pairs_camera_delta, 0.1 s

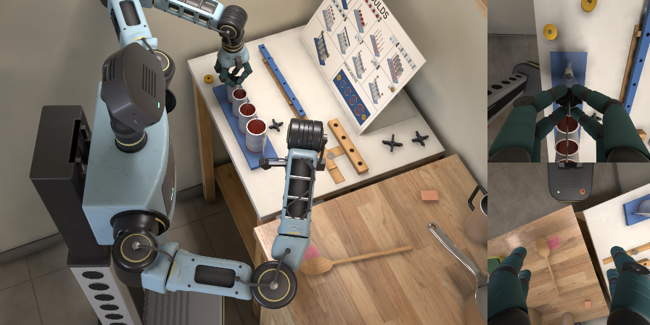R 124 62 1492, 0 53 85, -2 -85 53, 112, tips 19 -66 131, 19 66 131, -19 66 131, -19 -66 131. L -30 -244 1838, 0 53 85, 92 -33 20, 5, tips 19 11 131, 19 -10 130, -19 -10 130, -19 10 130. Base. Camera 1550, 0 -53 -85

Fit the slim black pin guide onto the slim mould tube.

R: position x=+0 y=+0 z=+0 rotation rx=+0.0 ry=+0.0 rz=+0.0 | L: position x=+0 y=+1 z=+2 rotation rx=-0.1 ry=-0.1 rz=+0.1 grip=+7 thumb thumb_x=+0 thumb_y=+3 thumb_z=+0 index index_x=+0 index_y=-4 index_z=+0 middle middle_x=+0 middle_y=-4 middle_z=+0 ring ring_x=+0 ring_y=+3 ring_z=+0 | base forward=+0 left=+0 turn_left=+0.0
